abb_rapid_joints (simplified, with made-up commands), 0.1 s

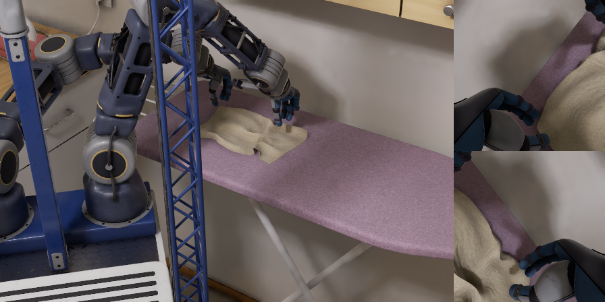R joints 96 15 18 124 57 20 -88, 350 -559 940, 0 0 -100, 74 -67 0, 21, tips 12 23 105, 20 56 105, 5 56 106, -8 34 55. L joints -23 78 97 90 -112 83 68, 480 -424 940, 0 0 -100, -69 72 0, 22, tips 12 -22 104, 20 -56 106, 5 -56 105, -8 -33 56. Torso joints 463. Camera -1206 -165 1906, 82 -13 -55, -18 -98 -3
T_ROB_R: MoveAbsJ [95.7,15.1,17.6,123.7,57.2,20.2,-88.5], v10, fine, tool0;
T_ROB_R: g_MoveTo 21.0;
T_ROB_R: Set_thumb [12.4,22.6,104.8];
T_ROB_R: Set_index [20.1,56.3,105.3];
T_ROB_R: Set_middle [4.8,56.1,105.6];
T_ROB_R: Set_ring [-8.2,33.9,55.3];
T_ROB_L: MoveAbsJ [-22.7,78.1,97.2,89.8,-112.3,82.6,67.6], v10, fine, tool0;
T_ROB_L: g_MoveTo 21.6;
T_ROB_L: Set_thumb [12.5,-22.1,104.5];
T_ROB_L: Set_index [19.7,-56.3,105.6];
T_ROB_L: Set_middle [5.4,-56.4,105.2];
T_ROB_L: Set_ring [-8.2,-33.4,55.9];
Set_torso [463.0];

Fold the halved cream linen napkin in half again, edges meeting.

T_ROB_R: MoveAbsJ [98.7,17.6,19.4,124.1,61.2,19.0,-94.8], v150, fine, tool0;
T_ROB_R: g_MoveTo 17.7;
T_ROB_R: Set_thumb [12.4,24.4,104.8];
T_ROB_R: Set_index [20.1,54.7,105.3];
T_ROB_R: Set_middle [4.8,54.5,105.5];
T_ROB_R: Set_ring [-8.1,33.9,55.4];
T_ROB_L: MoveAbsJ [-21.8,79.6,96.6,91.7,-113.9,82.2,68.7], v80, fine, tool0;
T_ROB_L: g_MoveTo 16.6;
T_ROB_L: Set_thumb [12.5,-24.1,104.5];
T_ROB_L: Set_index [19.7,-54.3,105.6];
T_ROB_L: Set_middle [5.4,-54.4,105.2];
T_ROB_L: Set_ring [-8.2,-33.4,54.9];
Set_torso [461.6];
